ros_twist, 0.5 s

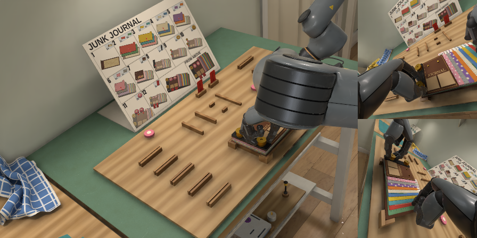R 462 -68 847, 13 9 -99, 78 61 16, 0, tips 23 42 81, 24 49 124, 6 43 75, -13 40 67. L 443 123 871, 0 0 -100, -99 -12 0, 17, tips 26 -30 124, 25 -66 125, 6 -62 124, -14 -43 56. Base. Camera 118 865 1581, 49 -63 -61, -84 -52 -14

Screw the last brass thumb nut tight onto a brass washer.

right_twist: {linear: {x: 0.000, y: 0.000, z: 0.000}, angular: {x: 0.00, y: 0.00, z: 0.00}}
right_gripper: {position: 0.000}
right_thumb: {thumb_x: 0.000, thumb_y: 0.000, thumb_z: 0.000}
right_index: {index_x: 0.000, index_y: 0.000, index_z: 0.000}
right_middle: {middle_x: 0.000, middle_y: 0.000, middle_z: 0.000}
right_ring: {ring_x: 0.000, ring_y: 0.000, ring_z: 0.000}
left_twist: {linear: {x: 0.000, y: 0.000, z: 0.000}, angular: {x: -0.01, y: 0.00, z: -0.20}}
left_gripper: {position: 0.002}
left_thumb: {thumb_x: 0.001, thumb_y: 0.001, thumb_z: 0.002}
left_index: {index_x: 0.000, index_y: 0.000, index_z: 0.000}
left_middle: {middle_x: 0.000, middle_y: -0.001, middle_z: 0.002}
left_ring: {ring_x: 0.000, ring_y: 0.000, ring_z: 0.000}
cmd_vel: {linear: {x: 0.000, y: 0.000}, angular: {z: 0.000}}
